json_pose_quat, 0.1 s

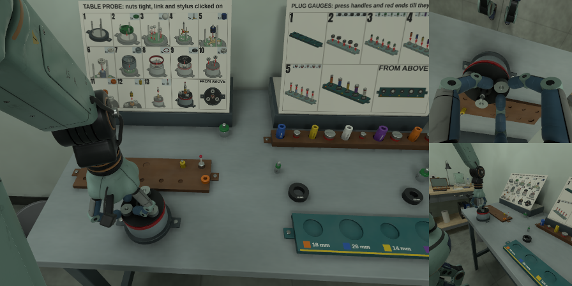R 317 83 957, -1 -1 -100, 27 96 -1, 29, tips 0 -22 132, 20 11 133, -19 11 132. Base. Camera 27 -127 1467, 69 6 -72, 6 -100 -2
{"arm": {"position": [0.317, 0.083, 0.957], "rotation": [0.002, -0.137, -0.991, 0.003], "gripper": 0.029, "thumb": [0.000, -0.022, 0.132], "index": [0.020, 0.011, 0.133], "middle": [-0.019, 0.011, 0.132]}, "base": [0.000, 0.000, 0.000]}

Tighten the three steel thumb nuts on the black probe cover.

{"arm": {"position": [0.314, 0.083, 0.955], "rotation": [0.000, -0.094, -0.996, 0.000], "gripper": 0.024, "thumb": [0.000, -0.017, 0.132], "index": [0.016, 0.009, 0.133], "middle": [-0.015, 0.009, 0.132]}}
